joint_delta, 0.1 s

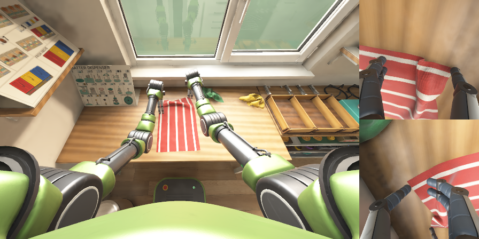R joints -13 47 50 -14 -60 -158, 776 -86 842, -2 0 -100, -99 11 2, 32, tips 0 -25 146, 12 24 147, -12 24 147. L joints -8 33 69 -8 -70 -166, 696 144 805, -13 -1 -99, 99 10 -13, 126, tips 0 75 146, 12 -74 147, -12 -74 146. Torso joints 558. Base. Head 0 58. Camera 104 0 1549, 53 0 -85, 0 -100 0

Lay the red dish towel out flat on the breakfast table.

R500501498500500500501t500500500i500500500m500500500 L509535439504523494500t500500500i500500500 B500500500
